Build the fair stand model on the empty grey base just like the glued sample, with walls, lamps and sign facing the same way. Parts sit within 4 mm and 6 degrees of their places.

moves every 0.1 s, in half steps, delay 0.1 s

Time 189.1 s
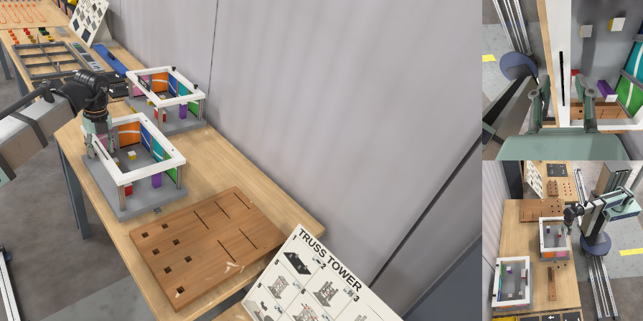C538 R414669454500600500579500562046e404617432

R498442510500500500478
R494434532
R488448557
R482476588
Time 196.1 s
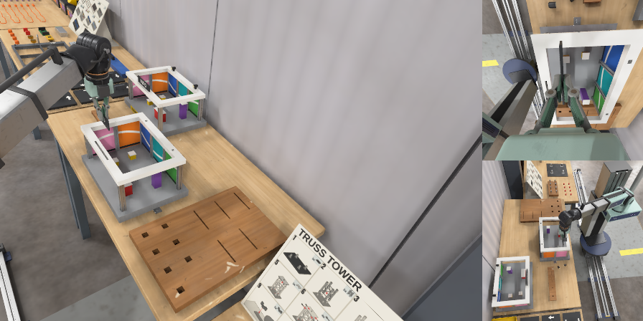C538 R410652474500600501579500562003e403602448

R527502385
R520522412
R512538443
R507540473
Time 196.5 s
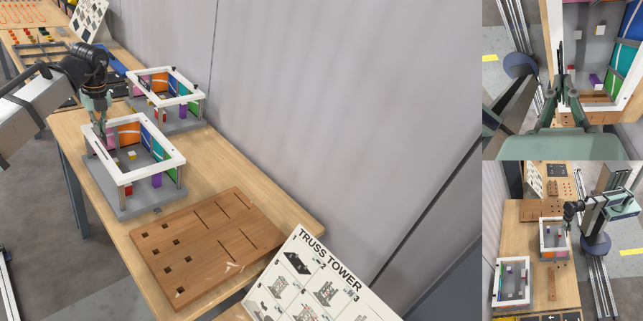C538 R414653456500600501579500562003e405603434

R503530488
R501516496
R500506500
hold
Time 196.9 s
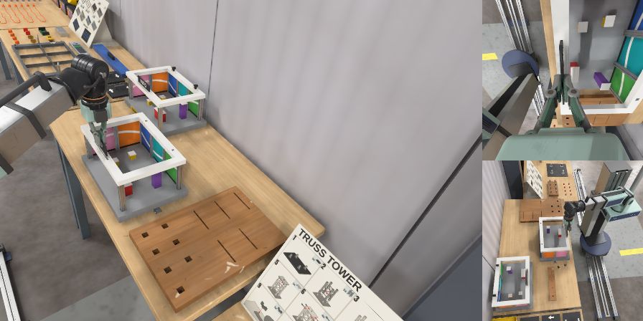C538 R415659453500600500579500562003e405608431

hold
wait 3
R500506500
R502512499
R502516499
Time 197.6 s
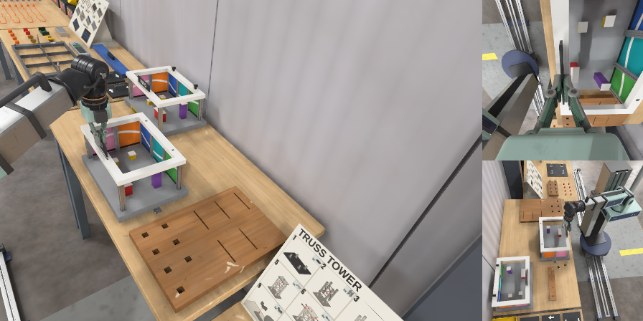C538 R415659453500600500579500562003e405608431

R502516500
R500520500
R500522500
hold
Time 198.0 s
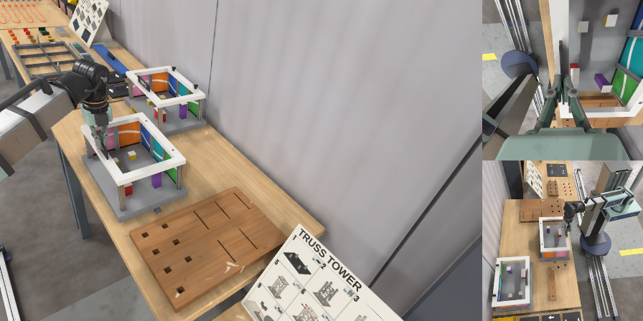C538 R415662453500600500579500562003e405611431

R500508500
hold
hold
R500502500500500500518
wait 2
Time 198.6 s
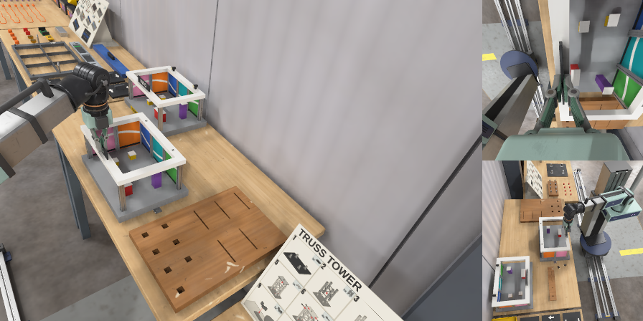C538 R415664453500600500579500562003e405612431

hold
hold
hold
R500482502
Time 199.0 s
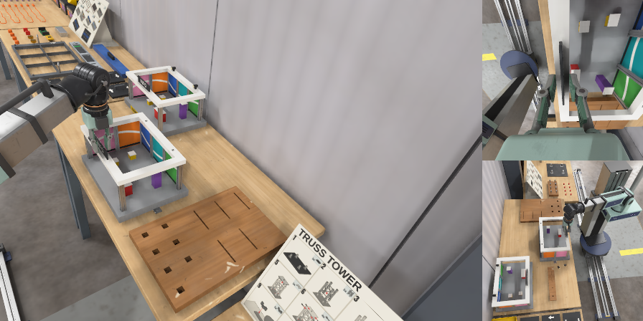C538 R415664453500600500579500562024e405613430

R500450502
R495430511500506500518
R490432524500514500500
R483456545500524500500
